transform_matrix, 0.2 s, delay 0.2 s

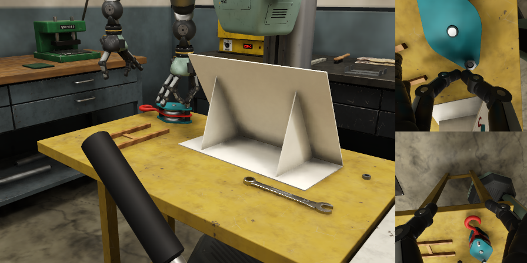R 461 -299 1002, 0 0 -100, -94 -33 0, 72, tips 0 -46 145, 23 103 129, 0 44 147, -23 102 129. L 309 -13 947, 0 0 -100, -100 5 0, 0, tips 0 8 144, 23 -88 140, 0 -7 146, -23 -87 141. Base. Camera 864 1139 1263, -44 -84 -32, -89 46 0
right matrix: 0.331 -0.944 0.001 0.461 -0.944 -0.331 0.000 -0.299 0.001 -0.001 -1.000 1.002; gripper: 0.072; thumb: 0.000 -0.046 0.145; index: 0.023 0.103 0.129; middle: 0.000 0.044 0.147; ring: -0.023 0.102 0.129
left matrix: -0.046 -0.999 -0.002 0.309 -0.999 0.046 -0.001 -0.013 0.001 0.001 -1.000 0.947; gripper: 0.000; thumb: 0.000 0.008 0.144; index: 0.023 -0.088 0.140; middle: 0.000 -0.007 0.146; ring: -0.023 -0.087 0.141
base: 0.000 0.000 0.000

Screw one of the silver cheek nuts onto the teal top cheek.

right matrix: 0.331 -0.944 0.001 0.461 -0.944 -0.331 0.000 -0.299 0.000 -0.001 -1.000 1.002; index: 0.023 0.102 0.129; ring: -0.023 0.103 0.130
left matrix: 0.155 -0.988 -0.003 0.297 -0.988 -0.155 0.000 -0.024 -0.001 0.003 -1.000 0.946; gripper: 0.029; thumb: 0.000 0.024 0.145; index: 0.023 -0.102 0.129; middle: 0.000 -0.023 0.146; ring: -0.023 -0.103 0.129
